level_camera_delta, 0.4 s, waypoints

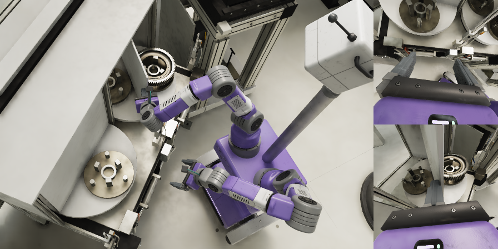R -38 1267 777, -18 48 86, 97 -5 24, 0. L 127 1306 427, -54 77 34, 44 -9 89, 94. Camera 2221, 11 89 44, 99 -12 0

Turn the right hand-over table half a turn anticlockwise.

R518500510501508499505 L503498501500500500500
